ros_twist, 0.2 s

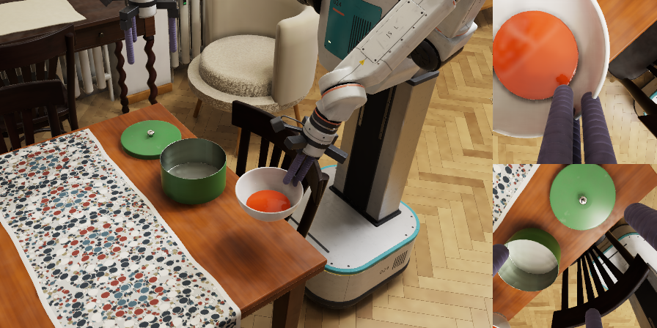R 695 -145 304, 0 0 -100, 0 -100 0, 116. L 576 295 139, 29 -17 -94, -51 -86 0, 11. Camera 1237 976 937, -48 -61 -63, -81 59 4

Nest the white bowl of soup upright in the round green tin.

right_twist: {linear: {x: 0.000, y: 0.000, z: 0.000}, angular: {x: 0.00, y: 0.00, z: 0.00}}
right_gripper: {position: 0.116}
left_twist: {linear: {x: 0.035, y: -0.210, z: 0.074}, angular: {x: 0.00, y: 0.00, z: 0.00}}
left_gripper: {position: 0.000}
